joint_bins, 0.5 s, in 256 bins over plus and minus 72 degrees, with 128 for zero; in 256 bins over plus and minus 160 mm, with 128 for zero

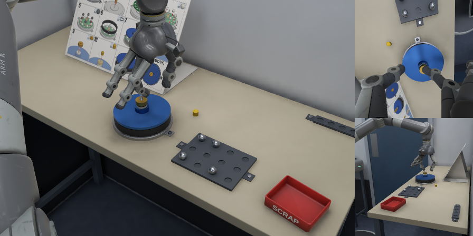R joints -57 57 -60 78 24 86 166, 656 257 115, 0 0 -100, -96 27 0, 43, tips 0 -35 175, 30 124 157, 0 32 178, -30 124 157. Torso joints 755. Camera -36 -309 701, 64 46 -61, 58 -81 0

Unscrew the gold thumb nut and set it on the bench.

110 156 84 134 153 164 136 72 128 128 128 128 128 128 128 128 128 128 128 128 128
